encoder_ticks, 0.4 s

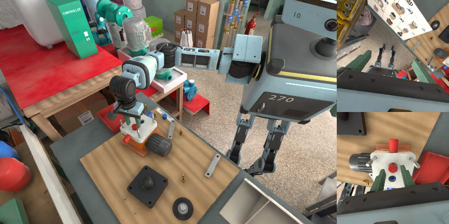R joints 92 92 -64 85 90 -97 -5, 368 -654 170, 0 0 -100, -4 -100 0, 40. L joints 150 0 -81 59 121 -115 69, 432 -20 479, 0 0 -100, 0 -100 0, 110. Torso joints 448. Base. Camera 782 -348 772, -64 -22 -74, -28 96 -3
3097,3097,1323,3012,3075,948,1992,40,3754,2052,1123,2719,3426,740,2831,110,448,0,0,2048

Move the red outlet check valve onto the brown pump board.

3072,3103,1302,3018,3083,994,1991,40,3754,2052,1123,2720,3426,740,2832,110,448,0,0,2048
